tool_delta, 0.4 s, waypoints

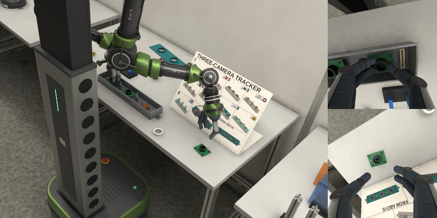R 262 1026 1127, -1 100 1, -40 -2 92, 51, tips 0 -34 146, 12 33 147, -12 34 147. L -179 1083 1544, 1 100 -1, -51 1 86, 23, tips 0 18 144, 12 -22 147, -12 -21 147. Base. Camera 1123, 5 63 77, 100 -8 0

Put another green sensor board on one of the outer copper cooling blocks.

R518483529502499450501t500500500i500501500m500500500 L499501471500500500533t500523501i500482500m500483499 B500500500
